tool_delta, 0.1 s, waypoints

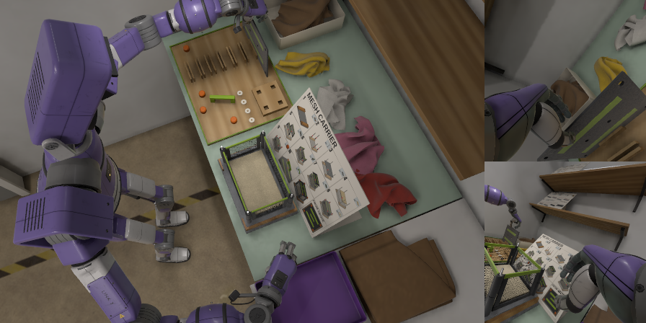R 50 1179 157, 10 84 54, 55 -50 67, 34, tips 15 23 124, 24 71 125, 6 71 125, -10 40 66. L -18 1211 1014, -12 94 32, -93 0 -36, 26, tips 15 -26 124, 24 -67 125, 7 -67 126, -10 -40 66. Base. Camera 1414, -5 94 35, 100 5 0

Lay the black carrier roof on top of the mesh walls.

R500501500500500500501t500499500i500500500m500500500r500500500 L509500523500499501486t500494500i500508500m500510500r500500499 B500500500
